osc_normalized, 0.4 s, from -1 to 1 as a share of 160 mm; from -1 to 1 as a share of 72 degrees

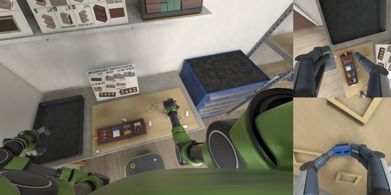R 489 -305 48, -1 1 -100, -82 57 1, 39, tips 0 -27 144, 12 29 146, -12 29 146. L 336 464 380, 20 14 -97, 93 -33 14, 59, tips 0 39 145, 12 -38 147, -12 -38 146. Base. Head -14 59. Camera 98 -16 1010, 50 -12 -86, -24 -97 0

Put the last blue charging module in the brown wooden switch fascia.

[0.002, 0.029, 0.299, -0.006, 0.001, -0.042, 0.62, 0.000, -0.010, 0.005, 0.000, 0.000, 0.000, 0.000, -0.006, 0.001, 0.000, 0.000, 0.000, 0.000, 0.000, 0.000, 0.06, 0.000, 0.000, 0.000, 0.000, 0.000, 0.000, 0.000, 0.000, 0.000, 0.000, 0.000, 0.000, 0.000, 0.000]
